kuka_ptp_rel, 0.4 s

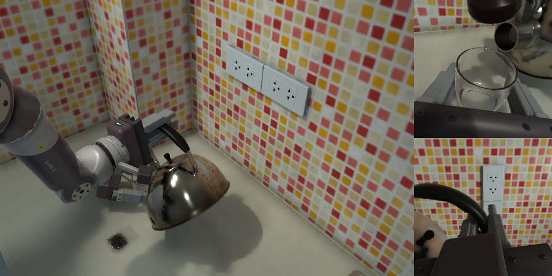R joints -39 74 16 70 33 -73 -111, 624 122 1118, 99 14 0, -3 18 98, 18. L joints 20 102 20 40 -62 -65 -164, 597 189 894, 77 -58 -28, -60 -80 0, 73. Torso joints 930. Camera 308 -405 1567, 48 61 -63, 78 -62 -1

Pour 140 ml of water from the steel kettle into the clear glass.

R: GRIP(0.1)
L: GRIP(65.4)
